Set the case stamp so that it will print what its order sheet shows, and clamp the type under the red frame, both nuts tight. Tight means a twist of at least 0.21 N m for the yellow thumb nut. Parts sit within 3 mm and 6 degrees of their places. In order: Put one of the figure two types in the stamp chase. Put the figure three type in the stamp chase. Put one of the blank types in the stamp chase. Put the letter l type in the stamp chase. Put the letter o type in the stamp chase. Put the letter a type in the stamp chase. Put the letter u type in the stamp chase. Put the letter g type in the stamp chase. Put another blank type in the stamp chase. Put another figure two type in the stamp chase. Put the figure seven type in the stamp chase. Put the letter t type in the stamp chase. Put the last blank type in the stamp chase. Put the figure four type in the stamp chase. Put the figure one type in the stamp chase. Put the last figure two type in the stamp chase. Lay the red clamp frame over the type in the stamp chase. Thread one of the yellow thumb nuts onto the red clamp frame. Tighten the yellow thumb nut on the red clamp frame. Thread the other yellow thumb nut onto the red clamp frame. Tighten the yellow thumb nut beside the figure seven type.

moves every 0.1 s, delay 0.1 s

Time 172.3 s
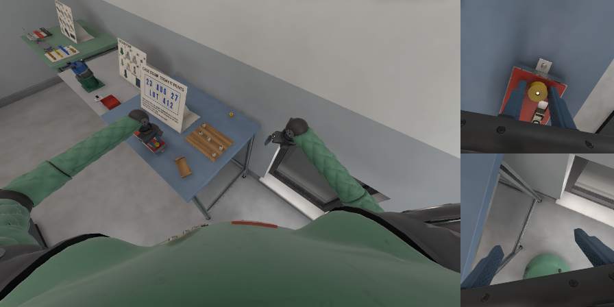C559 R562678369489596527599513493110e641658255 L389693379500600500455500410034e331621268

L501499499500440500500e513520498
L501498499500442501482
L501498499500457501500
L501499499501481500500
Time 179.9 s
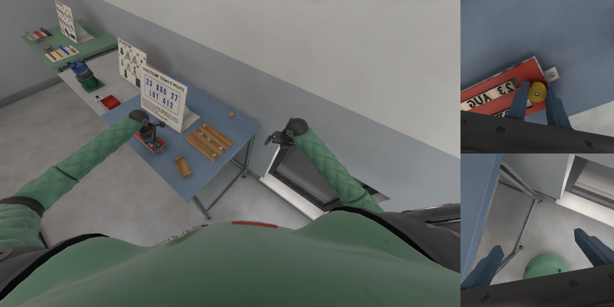C559 R562678369489596527599513493110e641658255 L389693379500600500509500400025e333626266

L500498499500560500500
L500498500501561500500
L500498500501560500500e495484511
L500498500501560500500
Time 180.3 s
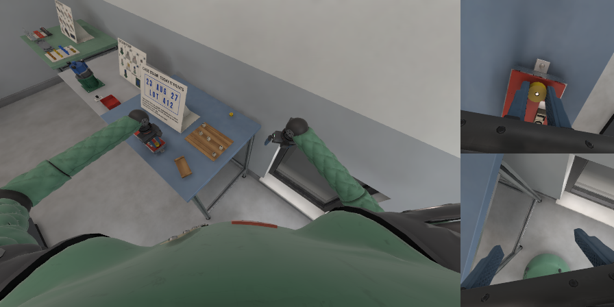C559 R562678369489596527599513493110e641658256 L389693379500600500432500427025e329618269

L501498500501560500500
L501498500501561500500
L501498501500561500500
L501498501500560500500e498488511
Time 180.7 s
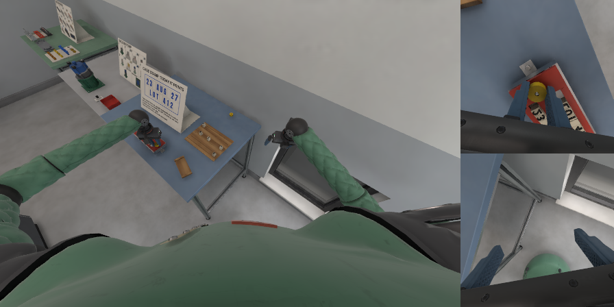C559 R562678369489596527599513493110e641658256 L389693379500600500400500502025e327612272

L502498501501559500500
L502498500501560500500
L502498500501560500500
L502498500501561500500
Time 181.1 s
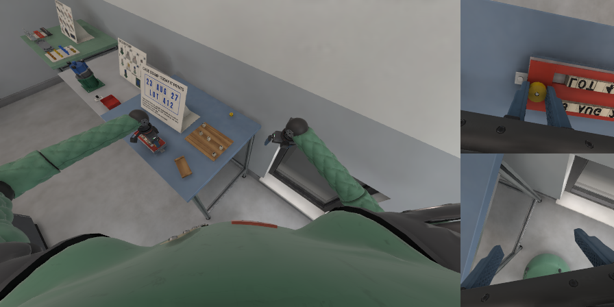C559 R562678369489596527599513493110e641658256 L389693379500600500435500576025e325607274

L503498500500560500500e500490510
L503498500500561500500
L503498499500560500500
L503498499500560500500
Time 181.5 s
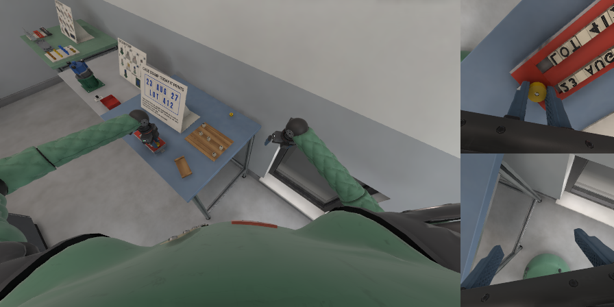C559 R562678369489596527599513493110e641658255 L389693379500600500514500599025e324603276

L503498499500560500500
L503498498500560500500e500490510
L503498498500559500500
L502498498500561500500
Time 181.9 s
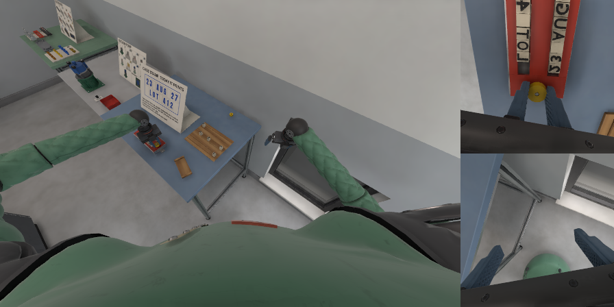C559 R562678368489596527599513493110e641658255 L389693379500600500583500556025e323599278

L502498498500560500500
L502498498500544500500
L502498498500521500500
hold
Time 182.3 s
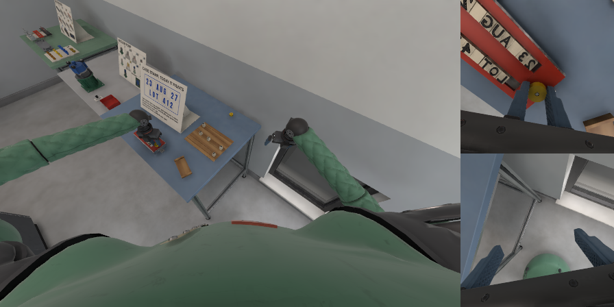C559 R562678368489596527599513493110e641658255 L389693379500600501598500482025e323595279

hold
L501498498500501500514
L501498498500501500509
hold
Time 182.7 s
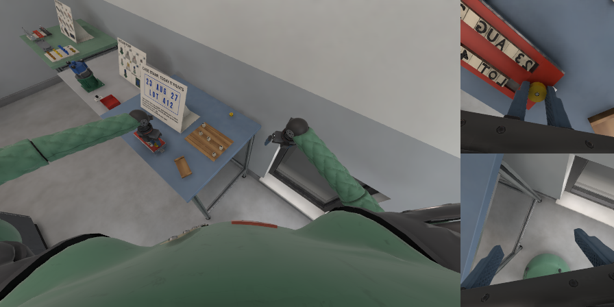C559 R562678368489596527599513493110e641658255 L389693379500600501597500477025e323595279

hold
hold
hold
L501499500500499500500
L501499499500483500500
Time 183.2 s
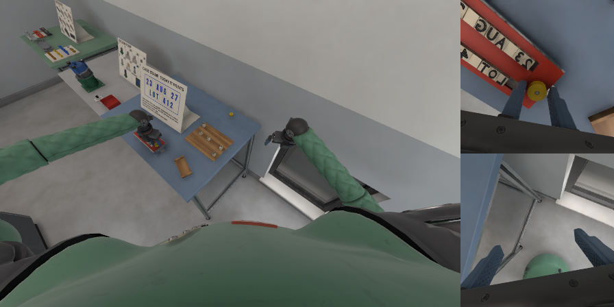C559 R562678369489596527599513493110e641658255 L389693379500600500597500477034e323595280

L501498499500461500500
L501498498500445500500e505510502
L501498499500441500500
L501499499500441500500
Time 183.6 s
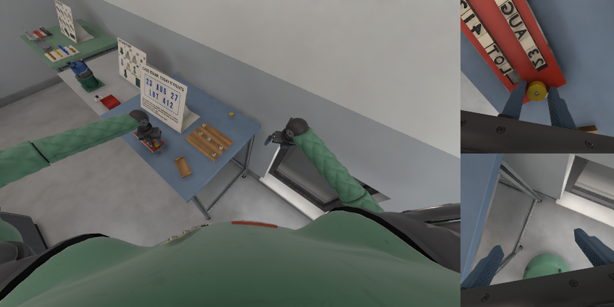C559 R562678368489596527599513493110e641658255 L389693379500600500597500523034e323597278

L501499499500441500500
L501498499500441500500e505510501
L501499499500441500500
L501498500500441500500
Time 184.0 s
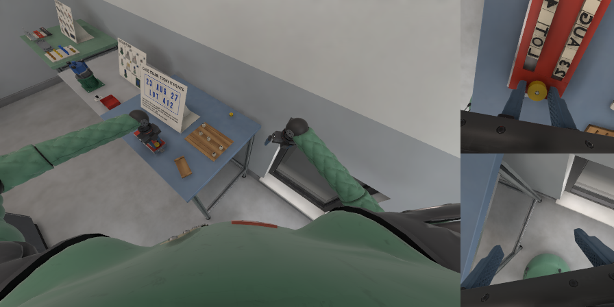C559 R562678369489596527599513493110e641658255 L389693379500600500547500588034e324601277

L501499499500441500500
L500498499500440500500
L500499498500442500500e506512500
L500499499500441500500
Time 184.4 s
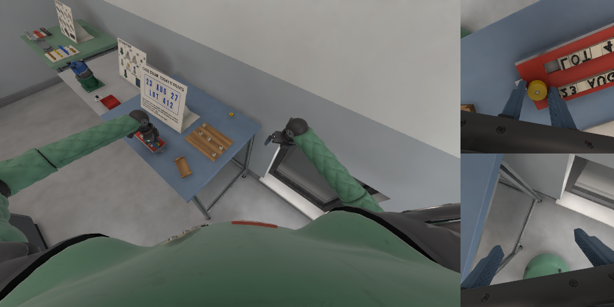C559 R562678369489596527599513493110e641658255 L389693379500600500465500594034e325606274

L501498500500442500500
L501499499500441500500
L501498499500441500500e507514500
L501498499500440500500
